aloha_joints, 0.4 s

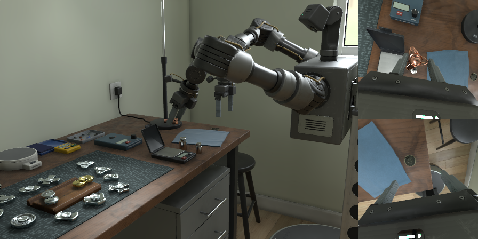R joints 120 -6 -104 94 -71 29 -169, 455 43 83, 0 0 -100, 0 -100 0, 110. L joints 132 56 -116 126 -73 -2 -22, 516 359 115, 47 -1 -88, 0 -100 1, 51. Torso joints 492. Camera -218 1529 482, 50 -82 -26, -86 -52 -2
[2.304, 0.976, -2.028, 2.192, -1.276, -0.033, -0.391, 0.47, 2.103, -0.104, -1.812, 1.632, -1.235, 0.511, -2.954, 1.00, 0.492]

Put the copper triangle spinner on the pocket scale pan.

[2.381, 1.231, -2.077, 2.209, -1.342, -0.027, -0.622, 0.44, 2.102, -0.103, -1.812, 1.633, -1.235, 0.509, -2.954, 1.00, 0.492]
